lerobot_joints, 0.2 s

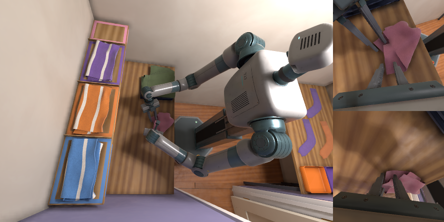R joints 17 4 -22 78 40 -98 87, 482 -32 17, -26 43 -87, -89 -46 4, 34. L joints 15 13 -32 90 40 -90 -68, 474 59 16, -11 -36 -93, -98 19 4, 34. Torso joints 940. Base. Camera 584 338 1202, -16 -35 -92, -98 -1 17
{"right_j1.pos": 17.5, "right_j2.pos": 4.0, "right_j3.pos": -22.0, "right_j4.pos": 78.3, "right_j5.pos": 39.8, "right_j6.pos": -97.8, "right_j7.pos": 86.8, "right_grip.pos": 26, "left_j1.pos": 14.9, "left_j2.pos": 12.8, "left_j3.pos": -32.2, "left_j4.pos": 89.8, "left_j5.pos": 39.6, "left_j6.pos": -89.8, "left_j7.pos": -68.3, "left_grip.pos": 27, "t1.pos": 939.7, "forward.pos": 0.0, "left.pos": 0.0, "turn_left.pos": 0.0}

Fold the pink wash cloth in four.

{"right_j1.pos": 16.9, "right_j2.pos": 4.0, "right_j3.pos": -21.8, "right_j4.pos": 78.7, "right_j5.pos": 39.7, "right_j6.pos": -97.5, "right_j7.pos": 87.1, "right_grip.pos": 23, "left_j1.pos": 14.7, "left_j2.pos": 12.8, "left_j3.pos": -32.3, "left_j4.pos": 89.7, "left_j5.pos": 39.5, "left_j6.pos": -89.6, "left_j7.pos": -68.3, "left_grip.pos": 23, "t1.pos": 939.1, "forward.pos": 0.0, "left.pos": 0.1, "turn_left.pos": 0.0}
